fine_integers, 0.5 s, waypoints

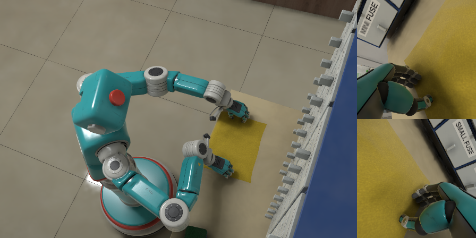R 371 -231 10, 1 0 -100, 76 -65 1, 30, tips 11 12 82, 14 51 83, 2 52 83, -8 51 80, -18 53 72. L 491 -91 10, 1 0 -100, -75 66 -1, 27, tips 10 -14 82, 14 -51 83, 3 -51 82, -8 -51 80, -18 -53 72. Camera 230 -578 1268, 5 41 -91, 92 -37 -12
37076,-23079,976,28481,13137,120,2979,1073,1221,8181,1384,5136,8259,233,5245,8251,-824,5129,8049,-1840,5275,7175,49053,-9133,969,-12979,28519,-71,2718,1005,-1371,8183,1386,-5084,8256,273,-5074,8230,-823,-5111,8041,-1837,-5275,7174

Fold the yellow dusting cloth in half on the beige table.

37010,-23050,699,28536,13160,53,3295,1026,864,8250,1384,5123,8259,329,5141,8347,-826,5119,8048,-1769,5320,7161,49033,-9050,694,-12978,28542,-1,3593,1098,-595,8200,1384,-5139,8287,269,-5111,8189,-825,-5085,8040,-1767,-5322,7160
